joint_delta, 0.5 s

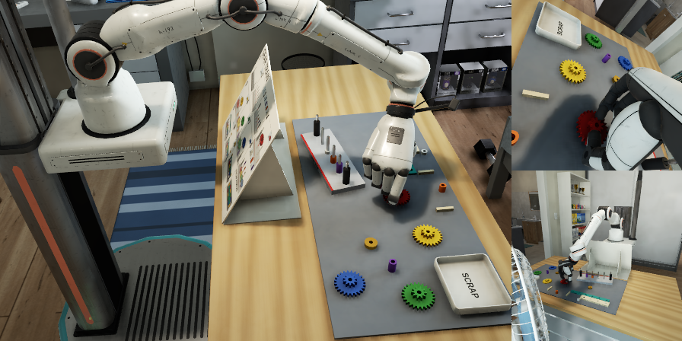R joints 3 68 56 -62 89 101, 732 -162 22, 0 0 -100, -41 -91 0, 11, tips 24 44 154, 25 87 156, 9 64 89, -14 60 80, -31 59 72. Torso joints 586. Base. Camera 427 -1044 842, -2 78 -63, 100 -3 -7

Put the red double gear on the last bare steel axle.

R448385644520513558489t501503499i500497498m500500500r500500499l501500500 B500500500
